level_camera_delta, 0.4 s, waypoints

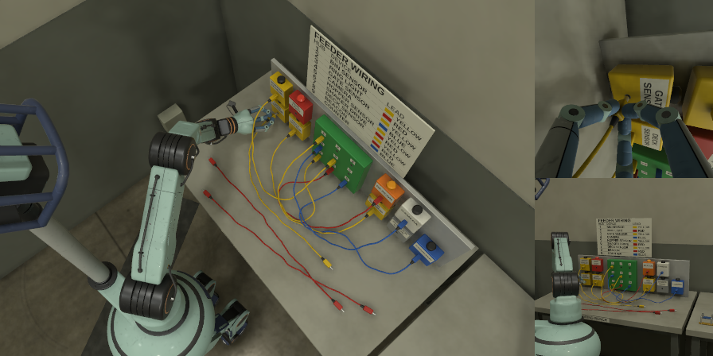R -56 1273 800, 81 38 44, 54 -78 -32, 7, tips 0 -15 145, 5 3 142, -12 8 145. Base. Camera 1343, -5 92 40, 100 5 0

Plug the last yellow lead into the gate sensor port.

R506500506500500500493t499510496i500500501m509489494 B500500500
